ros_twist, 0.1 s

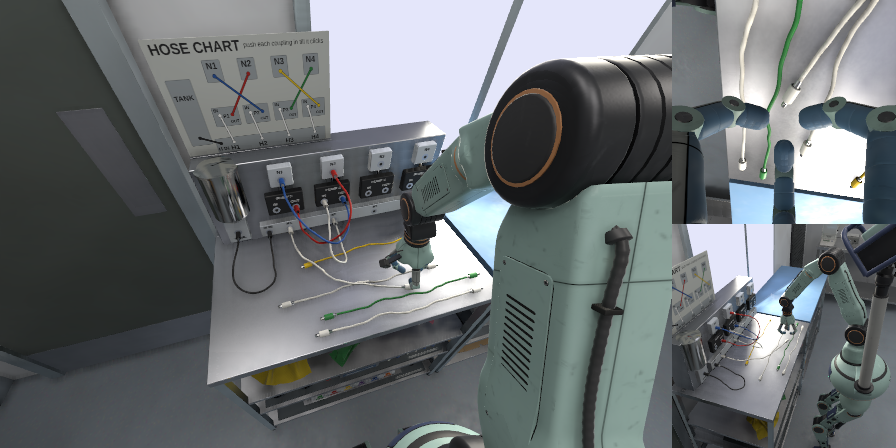R 384 -115 94, -4 -10 -99, 95 -31 -1, 28, tips 0 -22 133, 19 11 133, -19 11 132. Base. Head -15 45. Camera 50 189 696, 68 -18 -71, -26 -97 0

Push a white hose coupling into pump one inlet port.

twist: {linear: {x: 0.035, y: 0.024, z: -0.111}, angular: {x: 0.00, y: 0.00, z: 0.09}}
gripper: {position: 0.021}
thumb: {thumb_x: 0.000, thumb_y: 0.020, thumb_z: -0.010}
index: {index_x: -0.020, index_y: -0.020, index_z: -0.010}
middle: {middle_x: 0.030, middle_y: -0.020, middle_z: -0.010}
cmd_vel: {linear: {x: 0.000, y: 0.000}, angular: {z: 0.00}}
head: {pan: 0.00, tilt: 0.00}
